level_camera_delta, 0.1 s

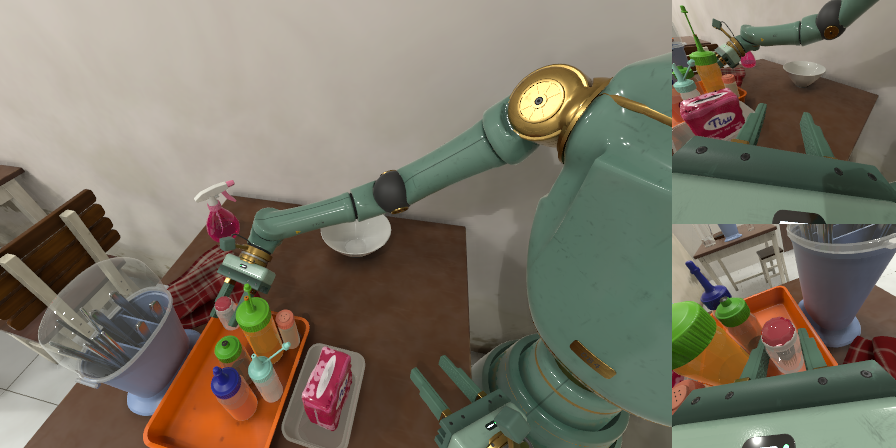R -263 573 344, -41 43 -80, -89 0 46, 39. L 124 520 203, -44 21 87, 89 20 40, 48. Camera 674, -4 68 73, 100 6 0

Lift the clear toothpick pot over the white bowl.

R500498499499500500490 L500500500
